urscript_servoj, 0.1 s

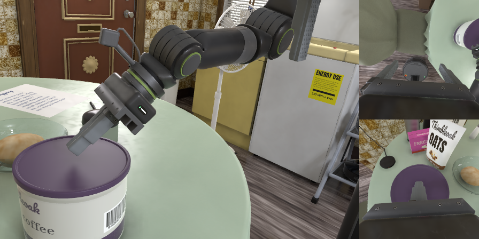R joints 29 12 61 -8 -45 -152, 716 -340 153, 70 -23 -67, -31 -95 0, 0. L joints 61 -15 58 -1 -116 25, 620 -19 345, 0 0 -100, 0 -100 0, 110. Torso joints 857. Camera 928 44 386, -69 -61 -39, -69 72 10
servoj([0.5044, 0.2053, 1.0695, -0.1443, -0.7918, -2.6597]) # right
rq_move(255) # right
servoj([1.0639, -0.2679, 1.0199, -0.0215, -2.0280, 0.4388]) # left
rq_move(0) # left
set_torso([0.857])

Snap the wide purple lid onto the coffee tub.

servoj([0.5061, 0.2044, 1.0622, -0.1467, -0.7849, -2.6569]) # right
servoj([1.0646, -0.2672, 1.0178, -0.0204, -2.0269, 0.4388]) # left
